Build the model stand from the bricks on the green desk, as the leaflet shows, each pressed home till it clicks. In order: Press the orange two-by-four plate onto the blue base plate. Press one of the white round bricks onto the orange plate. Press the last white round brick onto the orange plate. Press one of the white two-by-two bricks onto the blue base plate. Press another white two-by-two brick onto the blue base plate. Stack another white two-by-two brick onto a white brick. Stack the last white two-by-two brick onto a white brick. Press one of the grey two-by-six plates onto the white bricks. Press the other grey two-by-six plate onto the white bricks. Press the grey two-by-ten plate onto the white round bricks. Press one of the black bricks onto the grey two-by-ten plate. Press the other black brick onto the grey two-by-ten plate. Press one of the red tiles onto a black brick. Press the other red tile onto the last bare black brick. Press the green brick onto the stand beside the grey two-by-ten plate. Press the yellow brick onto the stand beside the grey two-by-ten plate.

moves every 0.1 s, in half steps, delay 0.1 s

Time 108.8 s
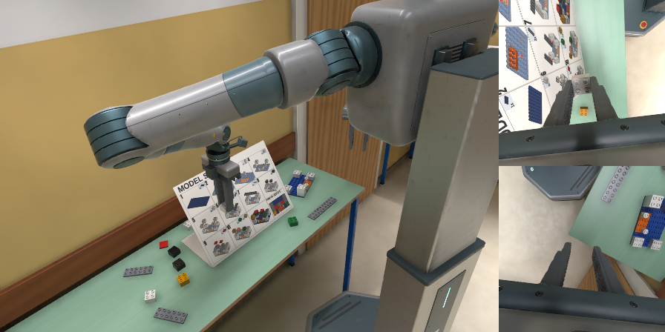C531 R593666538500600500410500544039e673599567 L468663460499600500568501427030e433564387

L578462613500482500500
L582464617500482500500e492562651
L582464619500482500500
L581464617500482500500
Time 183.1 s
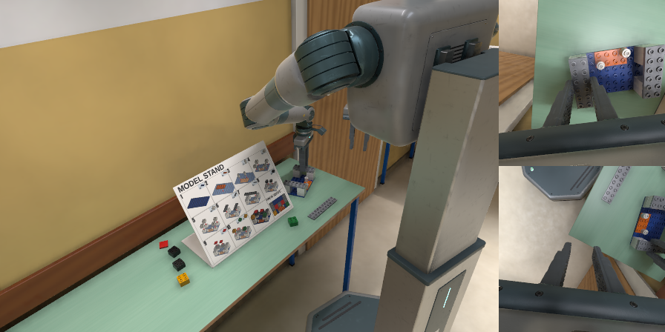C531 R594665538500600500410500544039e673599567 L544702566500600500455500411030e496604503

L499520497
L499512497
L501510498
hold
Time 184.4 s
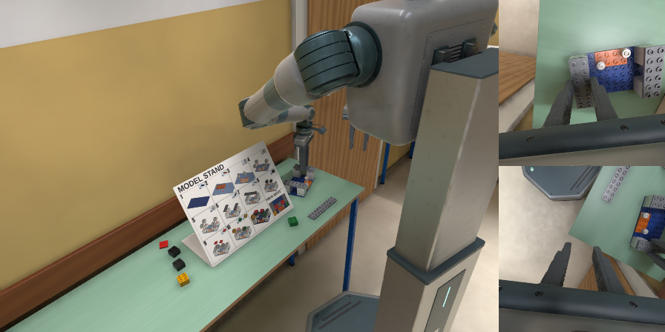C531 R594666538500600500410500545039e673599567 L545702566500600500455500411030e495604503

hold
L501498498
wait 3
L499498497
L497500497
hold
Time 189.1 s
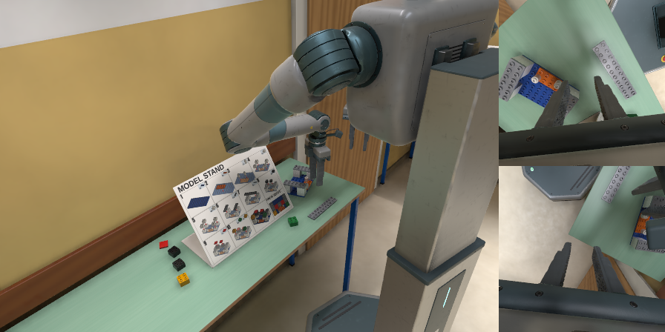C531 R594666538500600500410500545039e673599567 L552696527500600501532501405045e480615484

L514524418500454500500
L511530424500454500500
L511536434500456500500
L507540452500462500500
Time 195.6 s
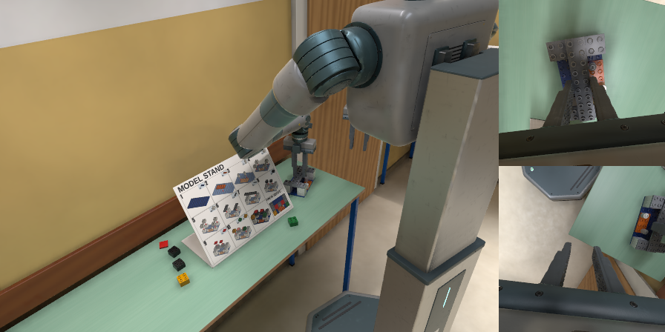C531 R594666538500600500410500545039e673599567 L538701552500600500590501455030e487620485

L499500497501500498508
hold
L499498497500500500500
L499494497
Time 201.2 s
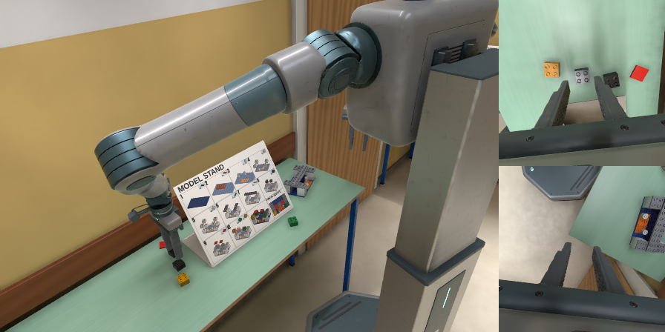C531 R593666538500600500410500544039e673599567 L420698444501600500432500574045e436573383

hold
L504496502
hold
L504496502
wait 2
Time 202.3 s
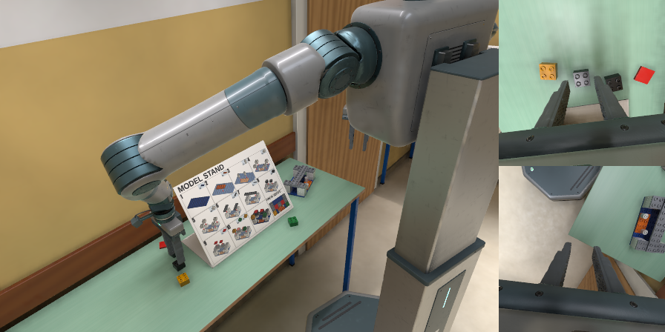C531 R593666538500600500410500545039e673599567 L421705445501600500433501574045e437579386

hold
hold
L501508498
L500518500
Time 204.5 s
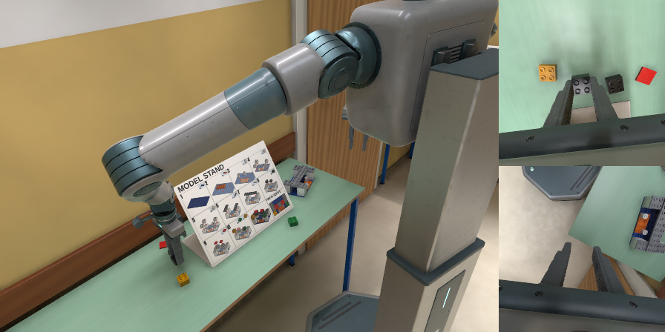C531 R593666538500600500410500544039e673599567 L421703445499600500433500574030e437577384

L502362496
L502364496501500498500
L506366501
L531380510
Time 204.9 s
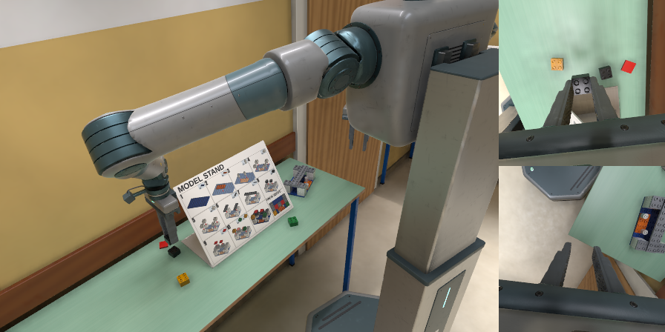C531 R593666538500600500410500545039e673599567 L420679445499600500433500574030e436561378

L561398521501502498500
L593426532498508499500
L614448539498512499500
L626468543498516499500
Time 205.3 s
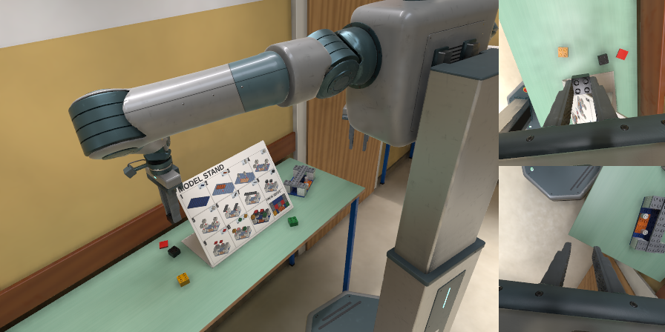C531 R593666538500600500410500545039e673599567 L428661447500600500434500575030e437551374

L633482542501520498500
L634496540501526498500
L634504544501530498500
L632508552500532500500e488596569
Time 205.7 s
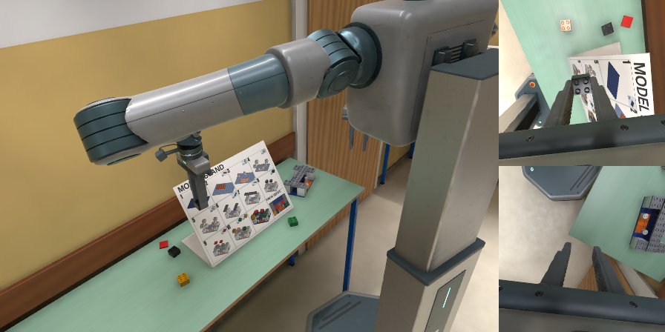C531 R593666538500600500410500545039e673599567 L450657455500600500443500582030e436557377

L629510560500534500500
L626510565500536500500
L623512568500536500500
L618514570500536500500
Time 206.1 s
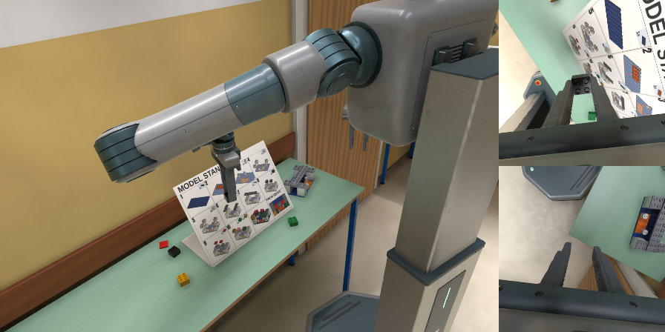C531 R593666538500600500410500545039e673599567 L473659464500600500461500592030e435575390

L612516572500536500500
L604520579500536500500e531602638
L600520588500536500500
L593520598500534500500
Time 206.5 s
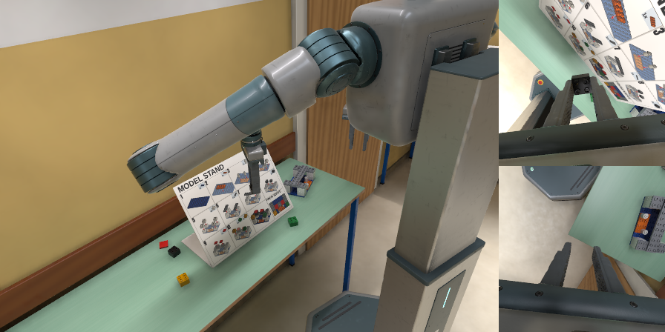C531 R594666538500600500410500544039e673599567 L492662477500600500482500598030e438596412

L590520606501536498500
L583526607500536500500
L578532609502536501500e557542630
L572536611502534501500e557530624
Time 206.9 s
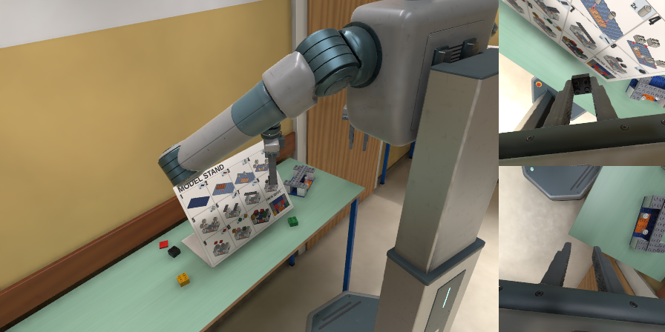C531 R594666538500600500410500545039e673599567 L506665493500600499501501600030e447609437

L566534614503534499500
L560532614503534499500
L557534610503534499500
L553540608503530499500
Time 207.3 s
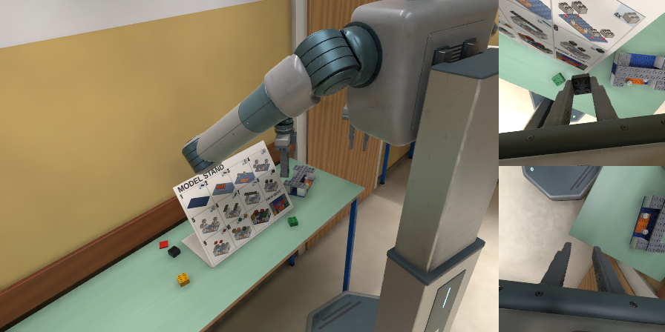C531 R594666538500600500410500545039e673599567 L520672515500600499524501597030e458613458

L550550607503524499500
L546562605503520499500
L542574599502516501500
L533580577
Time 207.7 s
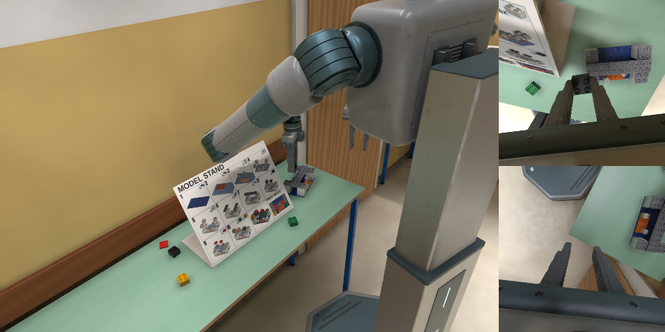C531 R594666538500600500410500545039e673599567 L529681534500600499540501592030e469615473

L522576552503506499500
L509558524
L501536507
L499518497
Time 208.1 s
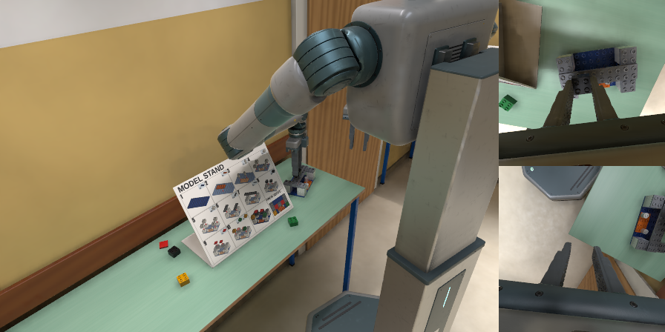C531 R594666538500600500410500544039e673599567 L534694545500600499545501589030e480618480

L500508496
hold
hold
hold
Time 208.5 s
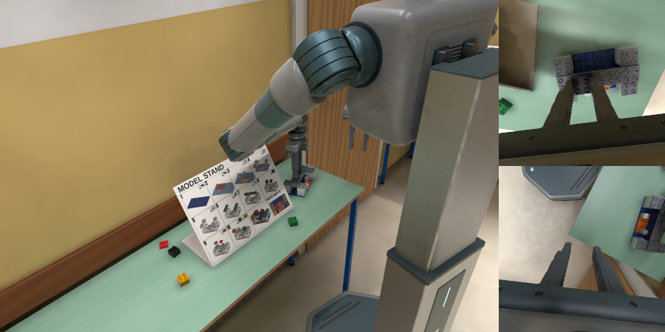C531 R594666538500600500410500544039e673599566 L534696545500600500545500589030e480619480

hold
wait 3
L498500495
hold
hold
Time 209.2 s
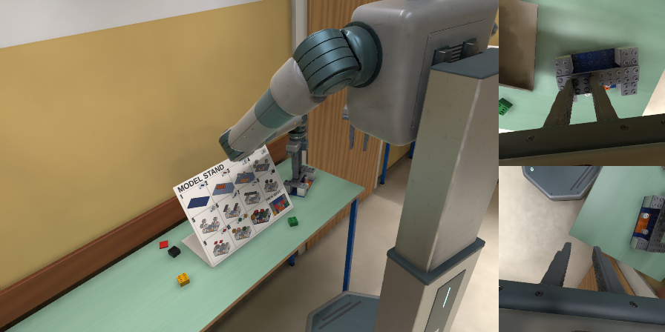C531 R594666538500600500410500545039e673599566 L534696545500600500545500590030e480619480

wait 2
L499500497
L499502497
L501502498
L501502498
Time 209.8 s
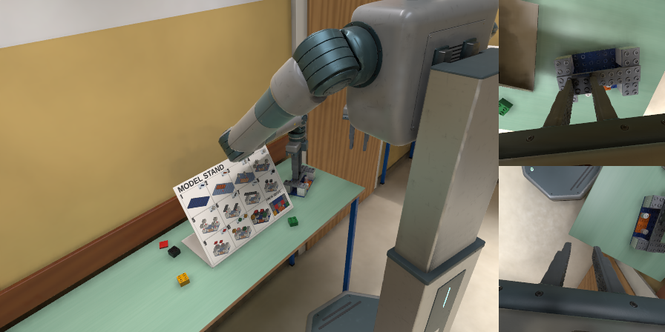C531 R594666538500600500410500545039e673599566 L534697545500600500545500590030e480619479

L501504498
L499508497
L499512497
L499516497
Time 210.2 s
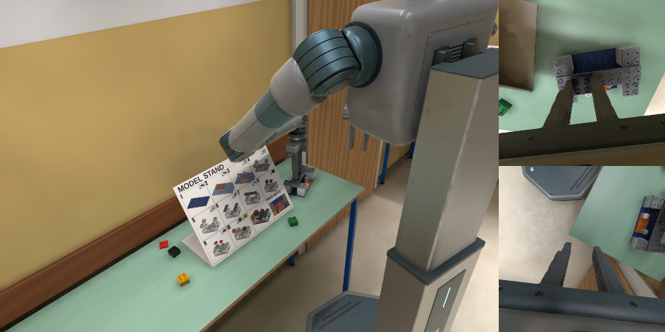C531 R594666538500600500410500545039e673599567 L534697545500600500545500590030e480619479

L499522497
L499522497501500503500
hold
L499516497
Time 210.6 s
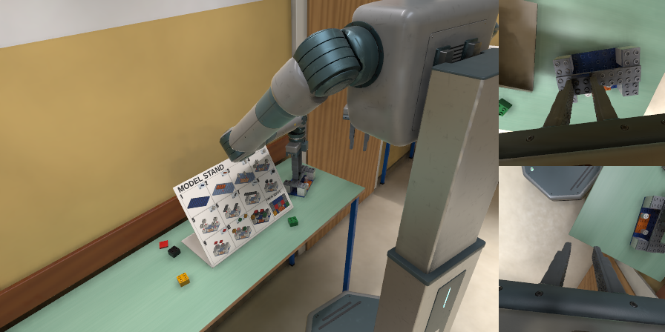C531 R594666538500600500410500544039e673599566 L534697545501600499545500590030e481619480

L499510497
L499508497
hold
hold
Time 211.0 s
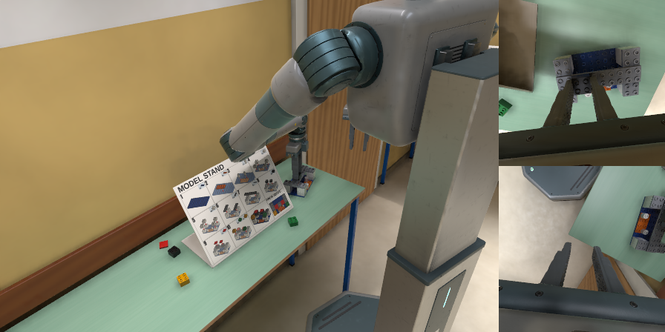C531 R594666538500600500410500544039e673599567 L534697545500600500545500589030e481619480

L499502497
L499496497
L499494497
hold
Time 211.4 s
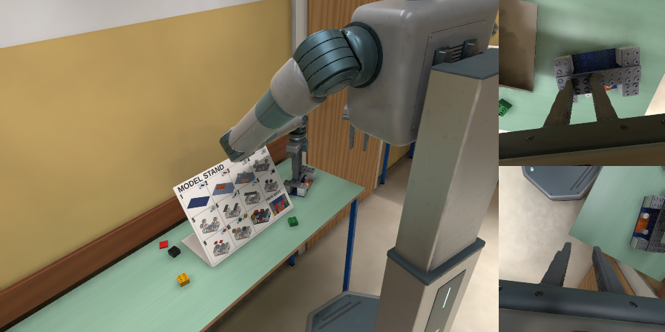C531 R594666538500600500410500545039e673599567 L534697545500600500545500589030e481619480

hold
hold
L502498496
hold
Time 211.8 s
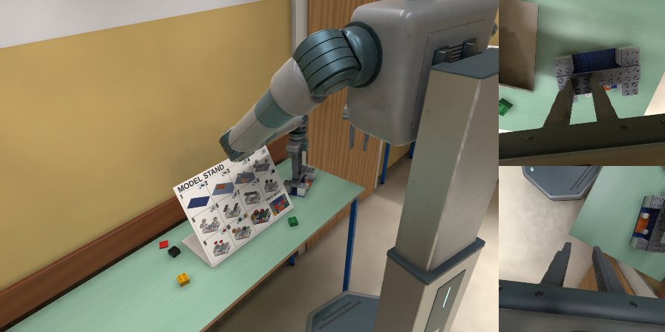C531 R594666538500600500410500545039e673599567 L534697545499600500545500590030e480619480

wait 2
L499500497
hold
L497502497
L496504498
L498508499
L498510499
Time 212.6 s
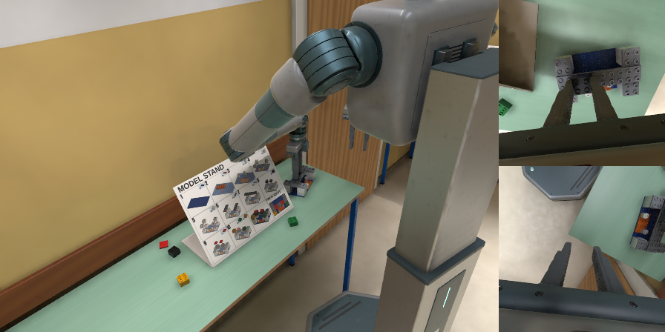C531 R594666538500600500410500545039e673599567 L534697545499600500545500590030e481619479

L498516499
L500520500
hold
hold
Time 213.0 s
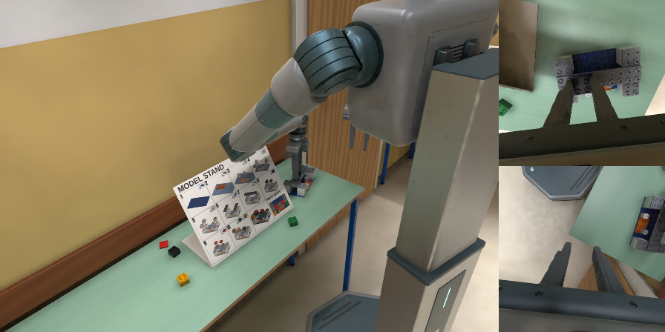C531 R594666538500600500410500544039e673599566 L534697545500600500545501590030e481619480

L498514499
L499508497
L499506497
hold
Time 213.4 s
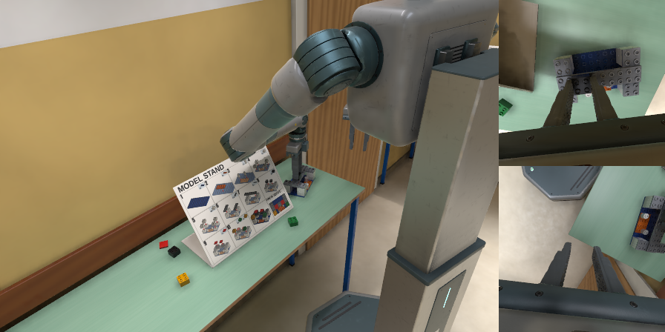C531 R594666538500600500410500545039e673599566 L534697545500600499545501590030e481619480

hold
hold
L501500498
L501494498
L501492498501498498500
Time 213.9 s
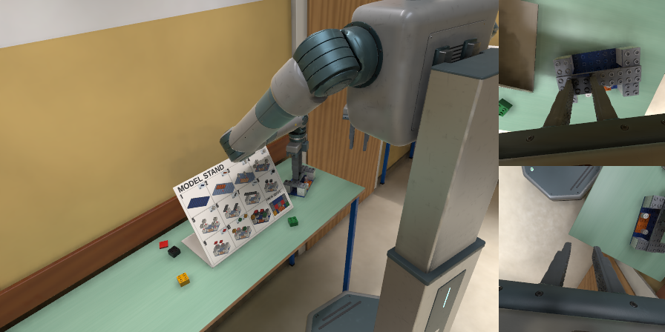C531 R594666538500600500410500545039e673599567 L534697545499600500545500590030e481619480

L501492498500498496500
L499494497
hold
hold
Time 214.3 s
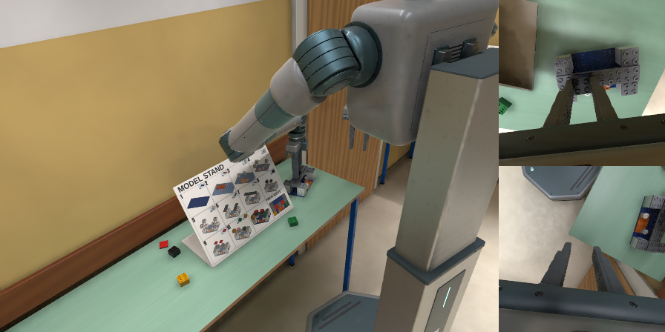C531 R594666538500600500410500545039e673599567 L534697545501600500544500590030e480619479

hold
L499500497499502502500
L499502497
L500502496
L500502496
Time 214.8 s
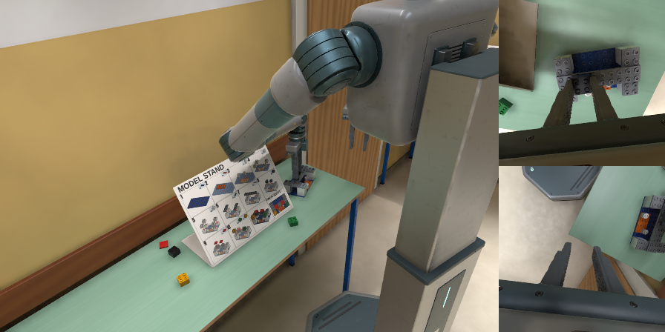C531 R594666538500600500410500545039e673599567 L534697545501600499545501590030e480619480

L500504496
L499506497
L498508499
L498514499
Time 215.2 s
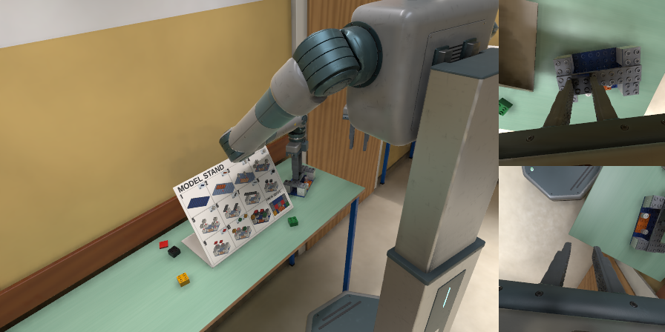C531 R594666538500600500410500545039e673599567 L534697545501600499545500590030e480619479

L498518499
L498520499
L499522497
L499520497
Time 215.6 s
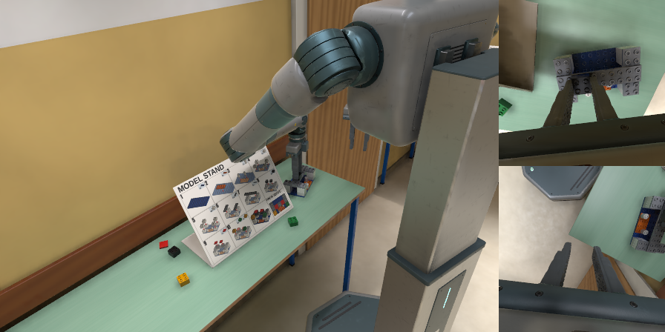C531 R594666538500600500410500544039e673599566 L534697545500600500544500590030e481619479

L499514497
L499508497
L499506497
hold
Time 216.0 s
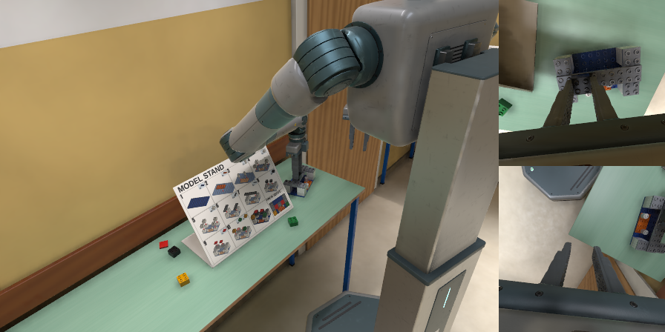C531 R594666538500600500410500545039e673599567 L534697545500600500545500590030e481620479

hold
L499500497e499494506
L499494497
L499492497
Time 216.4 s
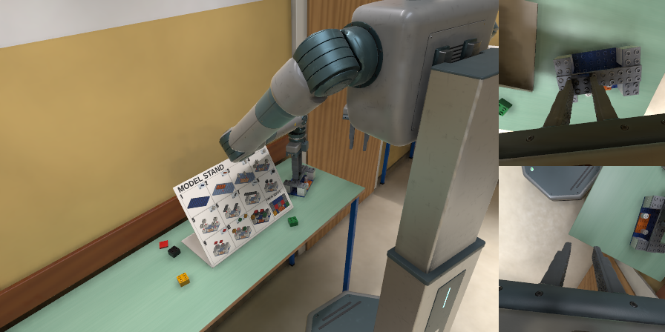C531 R594666538500600500410500545039e673599567 L534697545501600499545500590030e480619480

L499492497500498500500
hold
hold
hold
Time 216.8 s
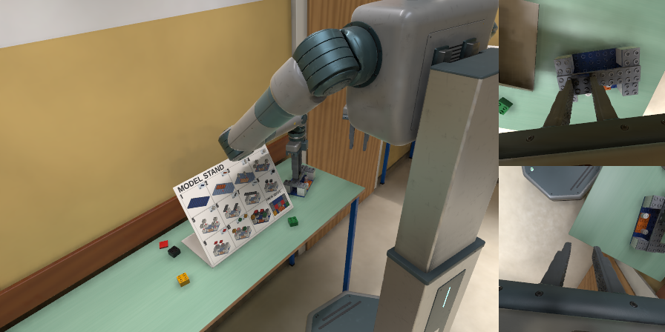C531 R594666538500600500410500545039e673599567 L534697545500600499544501590030e480619480

hold
L501500498
L503502499
hold
L501502498
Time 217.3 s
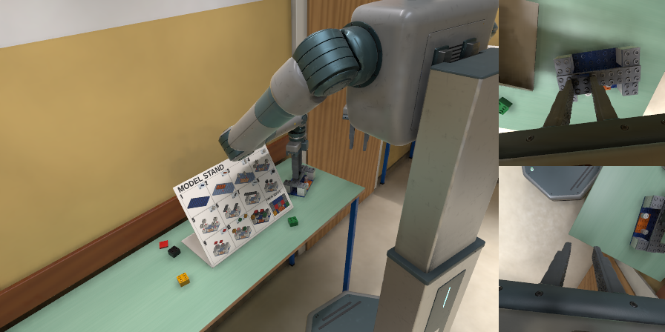C531 R594666538500600500410500545039e673599567 L534697545500600499544501590030e480619480

L501504498
L501506498
L501508498
L500510500
